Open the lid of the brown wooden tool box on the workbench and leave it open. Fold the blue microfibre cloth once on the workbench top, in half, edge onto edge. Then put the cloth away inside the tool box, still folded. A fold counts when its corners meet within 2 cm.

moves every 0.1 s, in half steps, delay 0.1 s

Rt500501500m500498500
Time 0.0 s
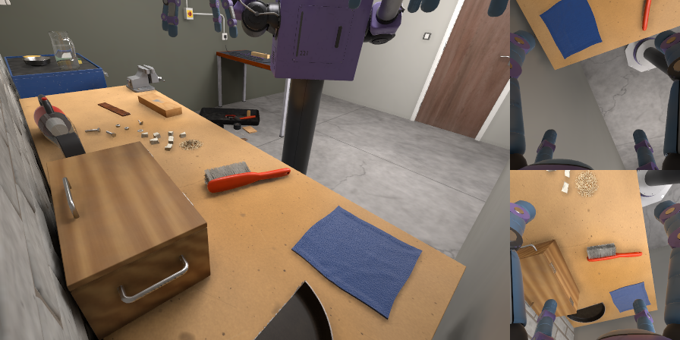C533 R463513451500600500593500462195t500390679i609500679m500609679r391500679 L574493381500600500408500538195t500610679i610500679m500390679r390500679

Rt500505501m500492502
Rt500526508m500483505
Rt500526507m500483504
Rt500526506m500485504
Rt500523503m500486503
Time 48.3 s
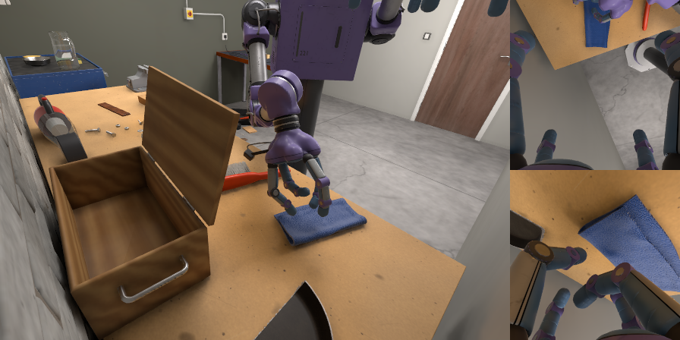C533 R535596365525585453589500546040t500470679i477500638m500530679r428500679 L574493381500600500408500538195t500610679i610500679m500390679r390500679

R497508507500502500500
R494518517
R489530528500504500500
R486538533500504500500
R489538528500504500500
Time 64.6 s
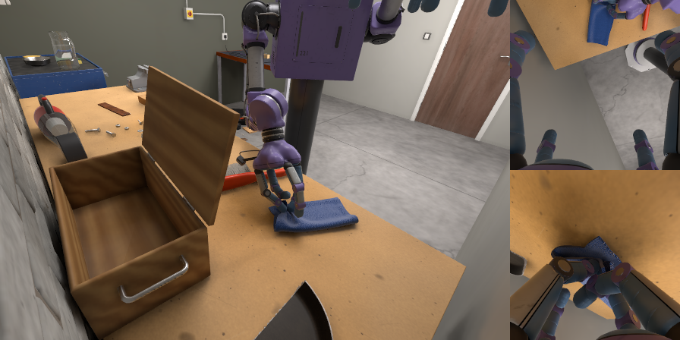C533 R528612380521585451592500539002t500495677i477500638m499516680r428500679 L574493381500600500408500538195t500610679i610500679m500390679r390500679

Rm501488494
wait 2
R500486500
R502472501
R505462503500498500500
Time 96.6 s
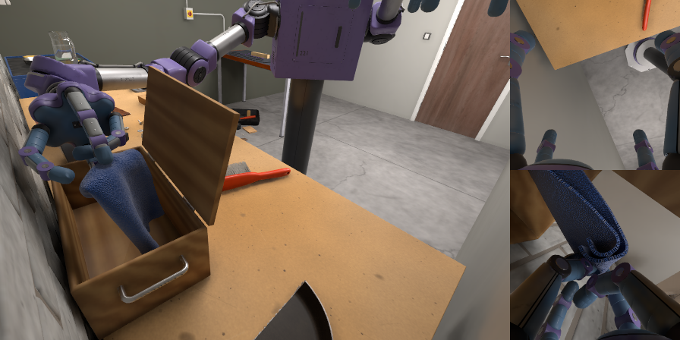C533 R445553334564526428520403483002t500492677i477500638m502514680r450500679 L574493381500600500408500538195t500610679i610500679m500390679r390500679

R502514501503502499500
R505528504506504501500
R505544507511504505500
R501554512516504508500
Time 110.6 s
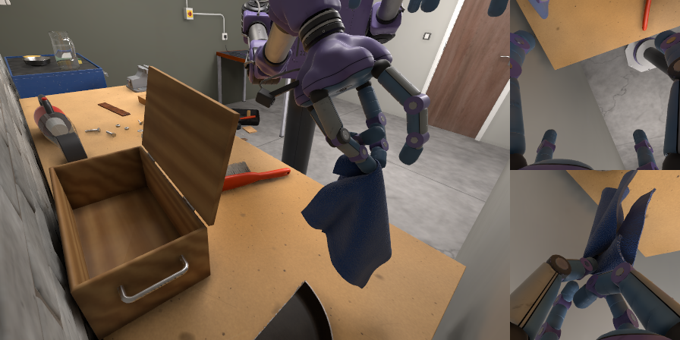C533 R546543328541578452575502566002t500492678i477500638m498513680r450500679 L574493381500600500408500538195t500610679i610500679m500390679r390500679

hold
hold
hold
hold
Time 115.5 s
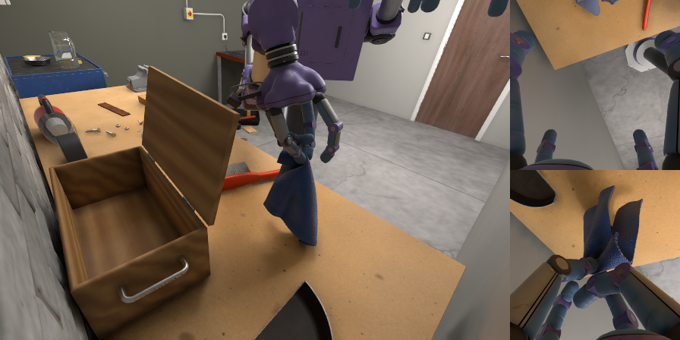C533 R530562366530593477560500580002t500492678i477500638m497513680r450500679 L574493381500600500408500538195t500610679i610500679m500390679r390500679

hold
hold
hold
hold
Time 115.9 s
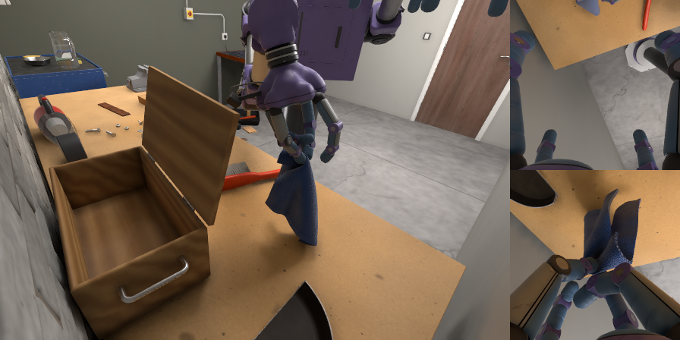C533 R530562366530593477560500580002t500492678i477500638m497513680r450500679 L574493381500600500408500538195t500610679i610500679m500390679r390500679

hold
hold
hold
hold
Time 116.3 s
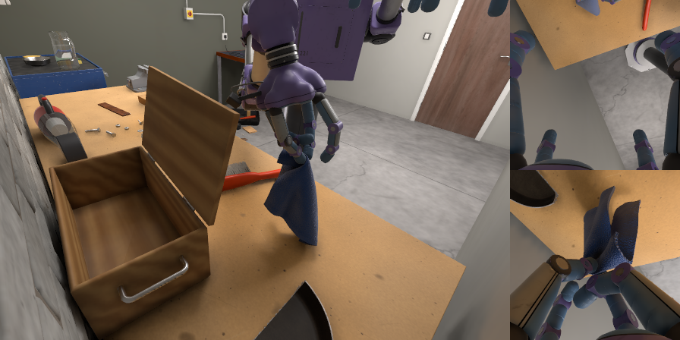C533 R530562366530593477560500580002t500492678i477500638m497513680r450500679 L574493381500600500408500538195t500610679i610500679m500390679r390500679

hold
hold
hold
hold
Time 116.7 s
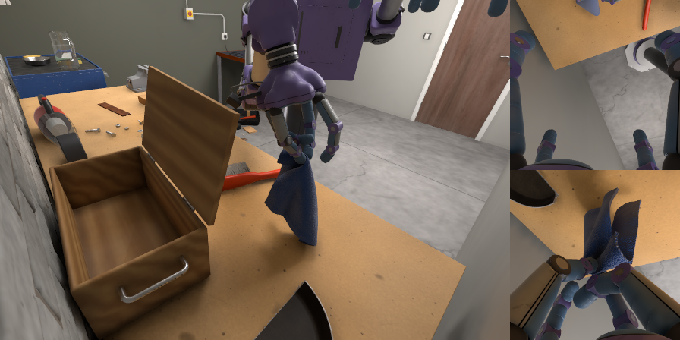C533 R530562366530593477560500580002t500492678i477500638m497513680r450500679 L574493381500600500408500538195t500610679i610500679m500390679r390500679

hold
hold
hold
hold
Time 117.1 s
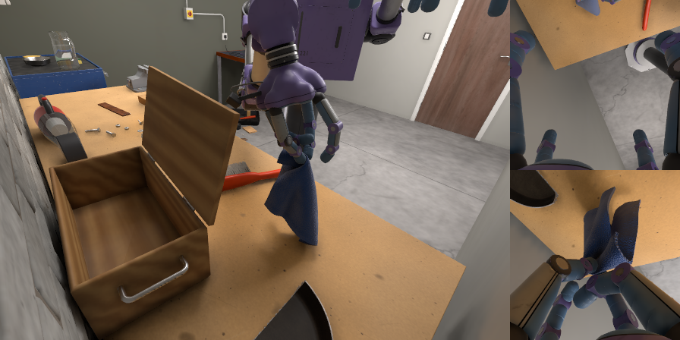C533 R530562366530593477560500580002t500492678i477500638m497513680r450500679 L574493381500600500408500538195t500610679i610500679m500390679r390500679

hold
hold
R502500501
R504502500500504500500
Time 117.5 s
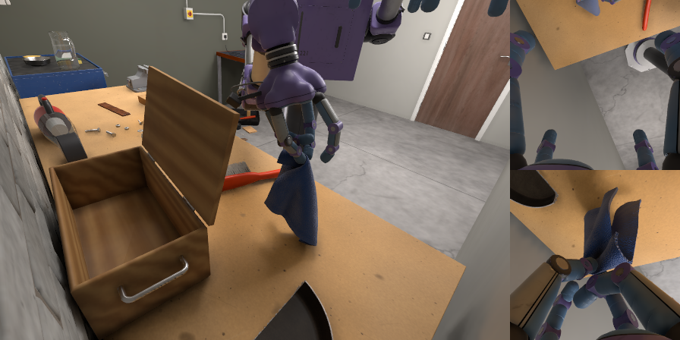C533 R530562366530593477560500580002t500492678i477500638m497513680r450500679 L574493381500600500408500538195t500610679i610500679m500390679r390500679

R507502499500510500500
R512504499500514500500
R515504501500516500500
R515506501500518500500
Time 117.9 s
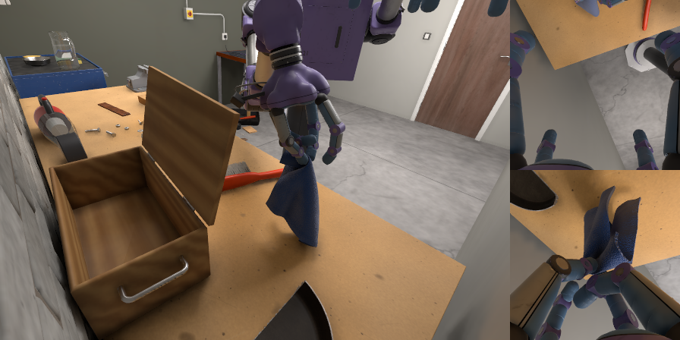C533 R532563365528593475566500575002t500492678i477500638m498513680r450500679 L574493381500600500408500538195t500610679i610500679m500390679r390500679

R516508499500518500500
R526516497500516500500
R536526495500514500500
R543538494498508499500
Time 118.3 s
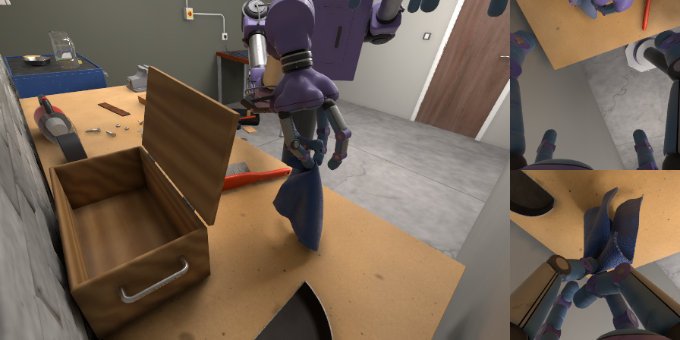C533 R536566365525593472575500566002t500492678i477500638m498513680r450500679 L574493381500600500408500539195t500610679i610500679m500390679r390500679

R546548493
R548552492498498499500
R551550491496498498500
R550552493
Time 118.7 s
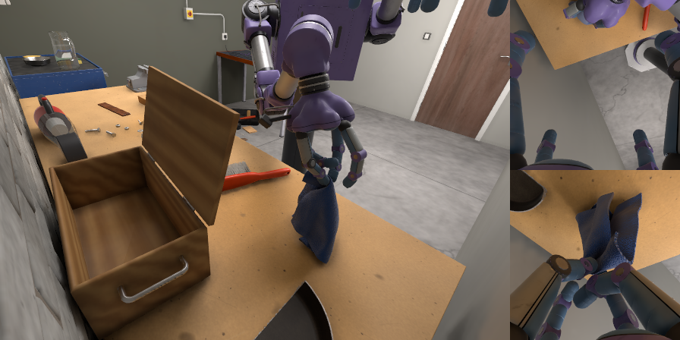C533 R546576363525592471576500565002t500492678i477500638m498513680r450500679 L574493381500600500408500538195t500610679i610500679m500390679r390500679

R550552493496498498500
R548550492496496498500
R546548491495492496500
R545546490495488496500
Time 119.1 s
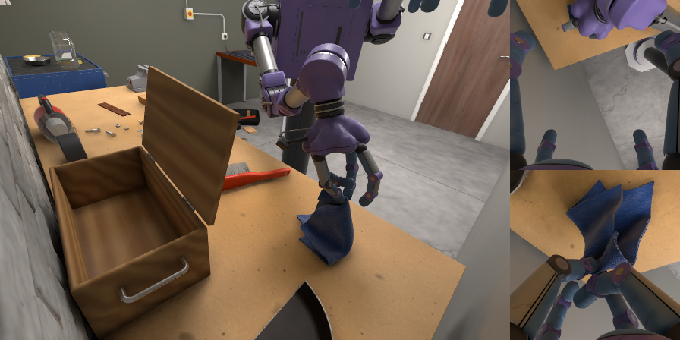C533 R557586361527592470574500567002t500492678i477500638m498513680r450500679 L574493381500600500408500538195t500610679i610500679m500390679r390500679

R543544489494484495500
R543542489495482493500
R541542489495482493500
R542542487493482492500
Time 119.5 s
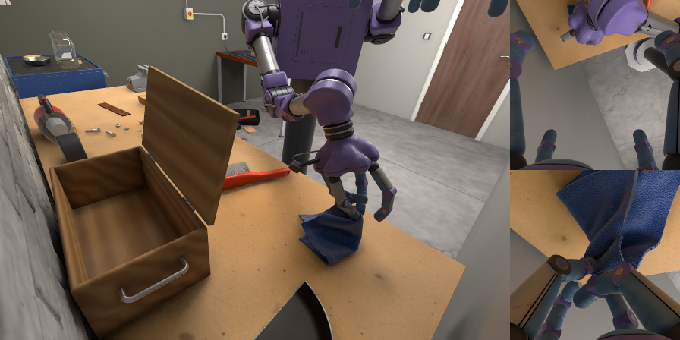C533 R566596359534589471566499575002t500492678i477500638m498513680r450500679 L574493381500600500408500538195t500610679i610500679m500390679r390500679

R541542489493480492500
R539542488495480493500
R537540487495482493500
R531532491494486495500
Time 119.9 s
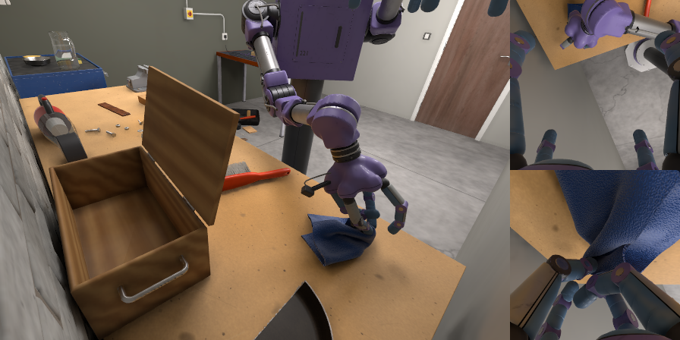C533 R575605356542587474554499584002t500492677i477500638m497514680r450500679 L574493381500600500408500538195t500610679i610500679m500390679r390500679

R522524495495488496500
R511512496
hold
hold
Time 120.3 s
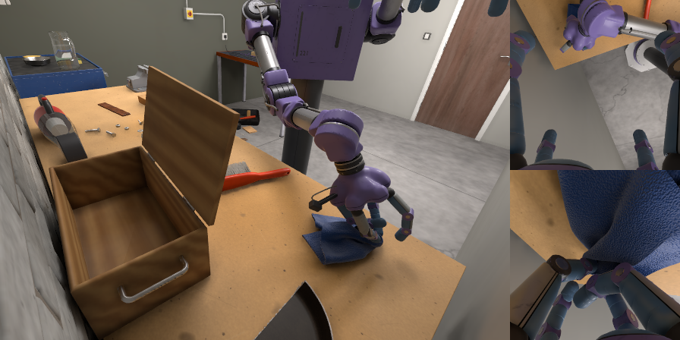C533 R580609355546585475548500588002t500492677i477500638m497514680r450500679 L574493381500600500408500538195t500610679i610500679m500390679r390500679

hold
hold
Rt500491500m503507501
hold
Rt500490500
